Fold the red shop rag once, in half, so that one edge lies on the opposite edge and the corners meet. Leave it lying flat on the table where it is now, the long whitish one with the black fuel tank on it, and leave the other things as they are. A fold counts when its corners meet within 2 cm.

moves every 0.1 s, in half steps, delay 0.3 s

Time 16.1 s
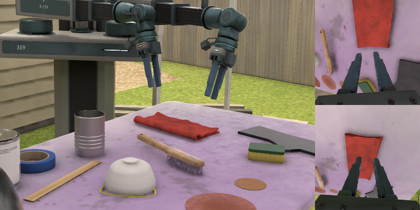C513 R504585679519594472566509574027e471526711 L546584639475592470560539569027e546526677

hold
hold
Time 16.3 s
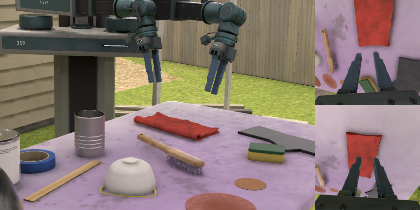C513 R504584679519594473566508574027e472525711 L546582639475592471561538570027e546525677

hold
hold
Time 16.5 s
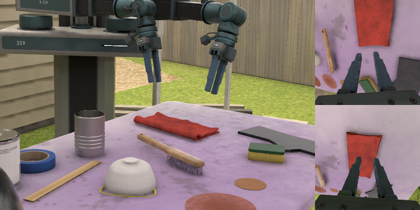C513 R504584679519594473566509574027e471525711 L546583639475592471561538570027e546525677

hold
hold
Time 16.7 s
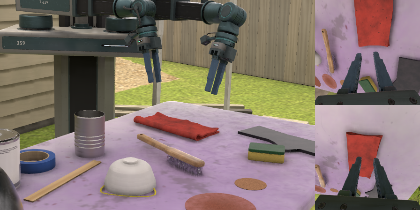C513 R504584679519594473566509574027e471525711 L546583639475592471561538570027e546525677

hold
hold
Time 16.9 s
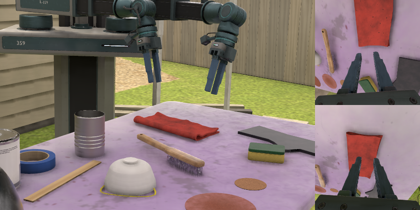C513 R504584679519594473566509574027e471525711 L546583639475592471561538570027e546525677

hold
hold
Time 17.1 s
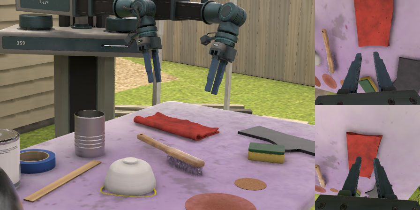C513 R504584679519594473566509574027e471525711 L546583639475592471561538570027e546525677

hold
hold
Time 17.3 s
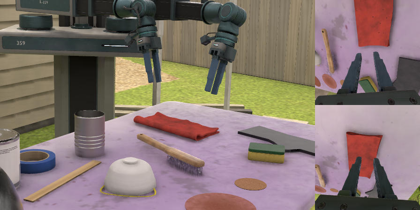C513 R504584679519594473566509574027e471525711 L546583639475592471561538570027e546525677

done
